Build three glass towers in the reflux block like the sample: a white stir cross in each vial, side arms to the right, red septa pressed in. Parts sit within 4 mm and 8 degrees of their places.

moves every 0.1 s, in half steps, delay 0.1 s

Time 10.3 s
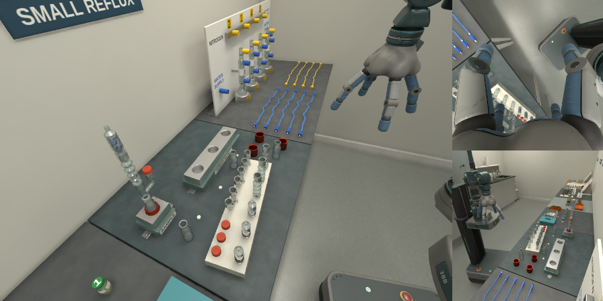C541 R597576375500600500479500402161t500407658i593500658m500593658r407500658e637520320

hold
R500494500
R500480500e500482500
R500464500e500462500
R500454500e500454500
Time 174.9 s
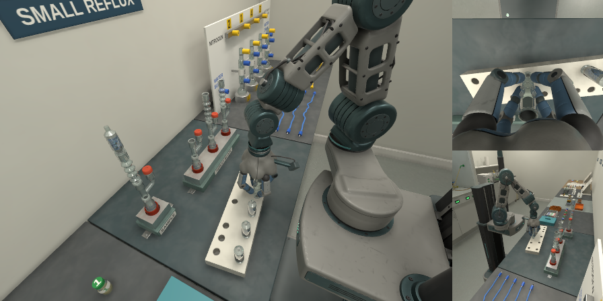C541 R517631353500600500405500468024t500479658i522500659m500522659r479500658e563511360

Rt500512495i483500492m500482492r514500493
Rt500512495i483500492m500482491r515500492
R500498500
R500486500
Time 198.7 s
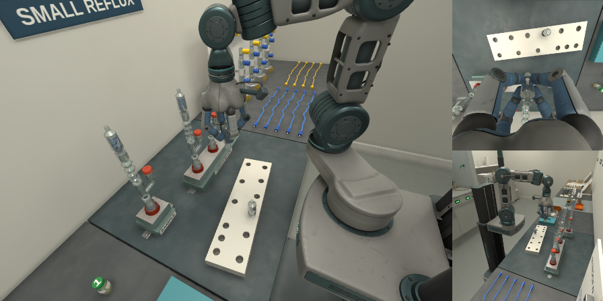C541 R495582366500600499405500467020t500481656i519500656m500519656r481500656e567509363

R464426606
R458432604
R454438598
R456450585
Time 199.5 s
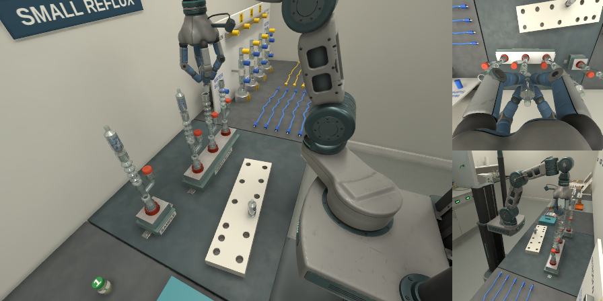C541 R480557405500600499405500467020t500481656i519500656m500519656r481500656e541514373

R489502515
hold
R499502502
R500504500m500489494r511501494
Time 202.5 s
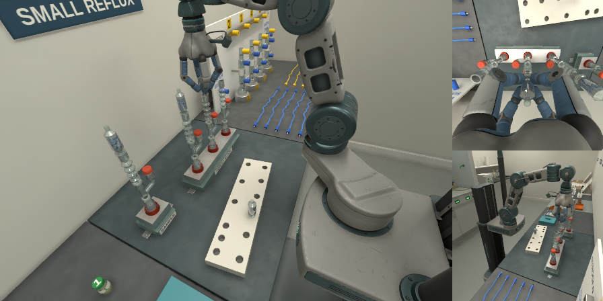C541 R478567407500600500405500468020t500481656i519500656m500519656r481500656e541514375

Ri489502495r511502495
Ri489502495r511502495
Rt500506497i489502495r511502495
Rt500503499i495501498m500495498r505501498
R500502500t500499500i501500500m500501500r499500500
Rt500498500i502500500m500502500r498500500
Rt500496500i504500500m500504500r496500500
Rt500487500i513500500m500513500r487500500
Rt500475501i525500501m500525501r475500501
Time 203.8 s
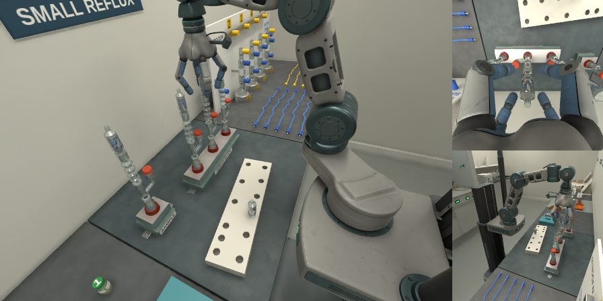C541 R478568407500600500405500468072t500454657i545500657m500545657r455500657e541514375

Rr499500500
R500498500t500499500
R505496498
R515492491
R534484482
R553476473
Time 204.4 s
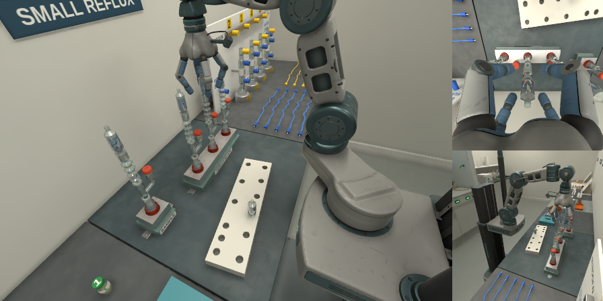C541 R479567407500600500405500468074t500453657i546500657m500546657r453500657e543514374

R563490456
R561522437
R554548423e580490472
R552560413e578494478
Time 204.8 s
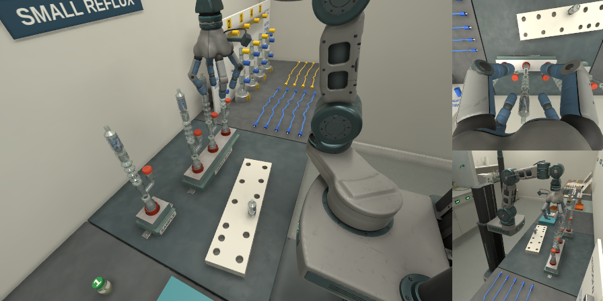C541 R491566397500600500405500468075t500453657i546500657m500546657r453500657e557510368

R547566409
R540570406
R531576406
R524578406
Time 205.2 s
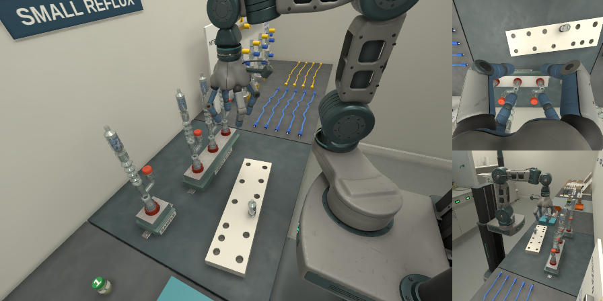C541 R501581378500600501405500468075t500453657i546500657m500546657r453500657e572509364

R520580406
R515582406
R514580410
R515576412
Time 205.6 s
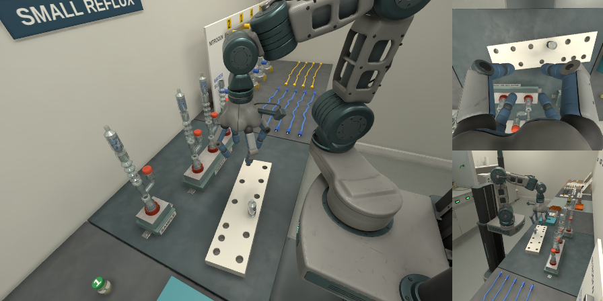C541 R506598358500600501405500468075t500453657i546500657m500546657r453500657e574509364

R515566421
R514554434
R511540450e474500484
R508528462
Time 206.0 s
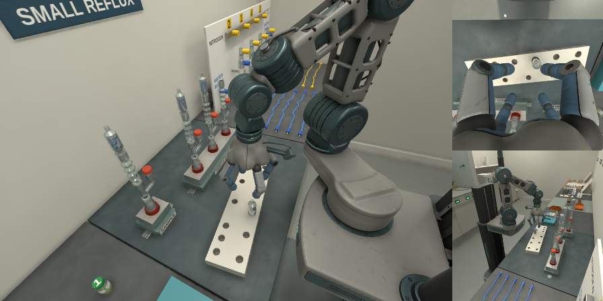C541 R510613342500600501405500468075t500453657i546500657m500546657r453500657e567509363

R509518475
R502512486
hold
R501502498
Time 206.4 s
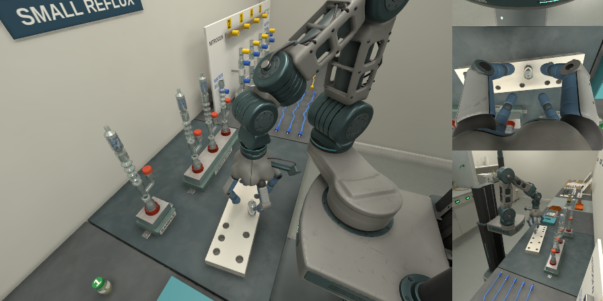C541 R511617336500600500405500468075t500453657i546500657m500546657r453500657e564509361

R500502500
hold
R500502500
hold
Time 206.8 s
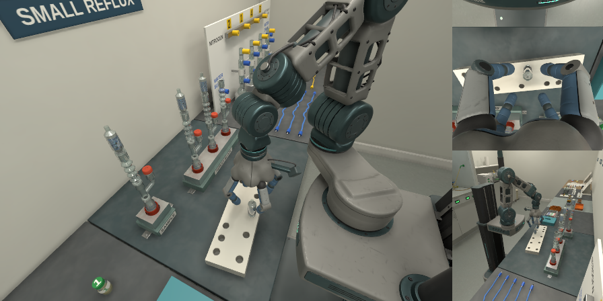C541 R511618336500600500405500467075t500453657i546500657m500546657r453500657e563509361

hold
R500504500i499500500r501500500
R499524502t500511500i489500500m500489500r512500500
R497548501
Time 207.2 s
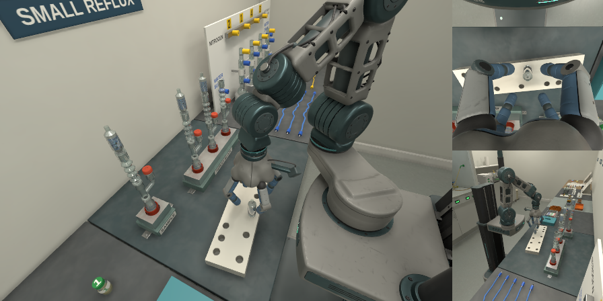C541 R511619336500600500405500468074t500453657i546500657m500546657r454500657e562509360

R497566501t500511500i488500500m500489500r512500500e457514474
R500572500t500511500i488500500m500489500r512500500
R502556501t500511500i489500500m500489500r512500500
R500534500t500511500i488500500m500489500r512500500
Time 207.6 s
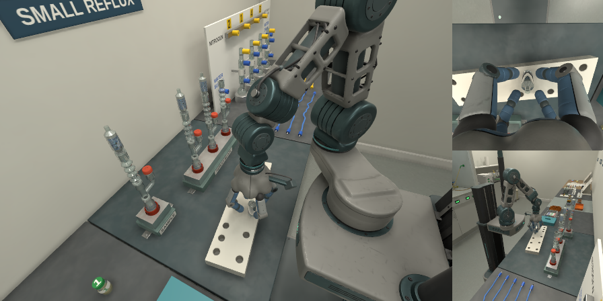C541 R511633336501600500405501468044t500469657i531500657m500532657r469500657e552512355

R500514500t500511500i488500500m500489500r512500500
Rt500510500i490500500m500489500r505500500
Rt500505500i495500500m500495500r505500500
Rt500501500i498500499m500499500r503500499
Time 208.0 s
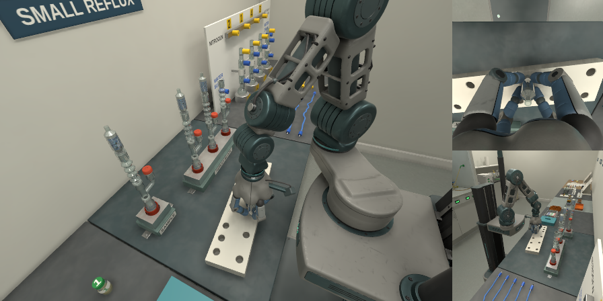C541 R511636336500600500405500468022t500480658i520500658m500521658r480500658e550513354

Rt500504497i492500496m500494496r509500496
Rt500508495i486500493m500487493r514500493
Rt500510495i484500492m500485492r517500492
R500498500t500509496r516500492
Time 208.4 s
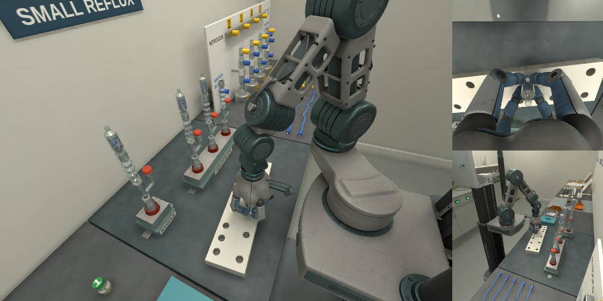C541 R511636336500600500405500468020t500481657i519500658m500520657r481500658e550513354

R500488500
R499474502
R498454510
R496436524
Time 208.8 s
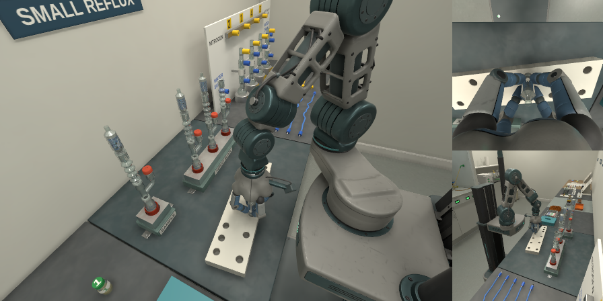C541 R511632336500600500405500467019t500482657i519500657m500520657r481500657e553512355

R493424554
R493420580
R493418593
R498418598
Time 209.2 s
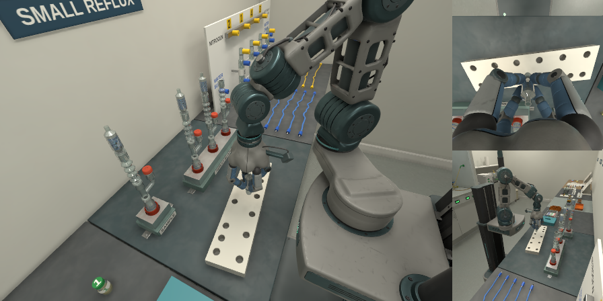C541 R510615349500600500405500468019t500482657i519500657m500520657r481500657e566509362

R502420599
R504420600
R504420600
R502420599
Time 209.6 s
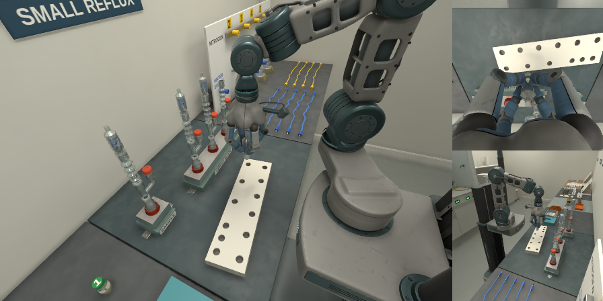C541 R510598371500600499405499468019t500482657i519500657m500520657r481500657e577509364

R498422602
R494424602
R485424603
R479428602
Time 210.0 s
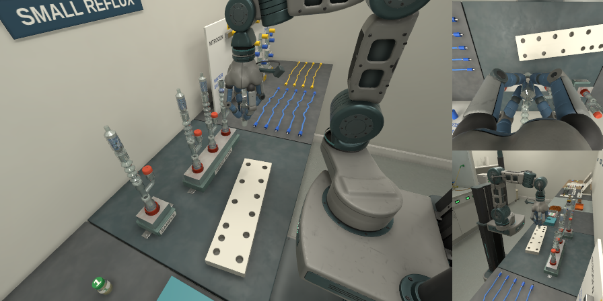C541 R509578395500600499405500468019t500482657i519500657m500520657r481500657e575509366

R472436597
R468444591
R460448590e422512542
R453450591e409518547
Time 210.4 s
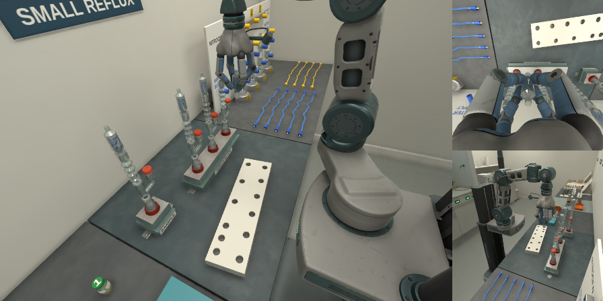C541 R504567413500600500405500468019t500482657i519500657m500520657r481500657e565510372

R451456585e410524554
R457466577
R464476561
R469486545
